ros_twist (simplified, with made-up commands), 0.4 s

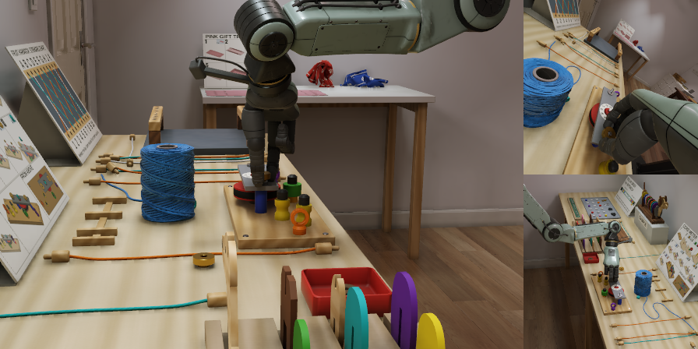R 597 129 81, 0 0 -100, -8 -100 0, 17, tips 23 37 148, 31 74 149, 7 71 148, -13 52 67. Camera 514 1228 318, 7 -97 -21, -100 -8 1

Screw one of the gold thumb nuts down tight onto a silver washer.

twist: {linear: {x: 0.002, y: 0.000, z: 0.001}, angular: {x: -0.01, y: 0.01, z: -0.20}}
gripper: {position: 0.002}
thumb: {thumb_x: 0.000, thumb_y: 0.000, thumb_z: 0.000}
index: {index_x: 0.000, index_y: 0.000, index_z: 0.000}
middle: {middle_x: 0.000, middle_y: 0.000, middle_z: 0.000}
ring: {ring_x: 0.000, ring_y: 0.000, ring_z: 0.000}
